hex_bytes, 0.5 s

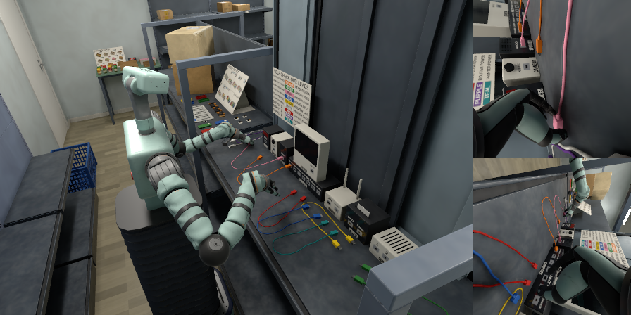R 116 765 935, 69 72 8, -12 0 99, 14, tips 13 21 104, 13 58 106, 6 36 62. L 24 872 1534, 35 71 62, -87 0 49, 16, tips 13 -19 105, 13 -59 106, 5 -36 62. Base. Camera 882, -4 53 85, 100 7 0

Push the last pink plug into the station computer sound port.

800800800800800800D2E800800800800800800800800800800800800800800800FFF7FD7CB801809860805800800800800800800
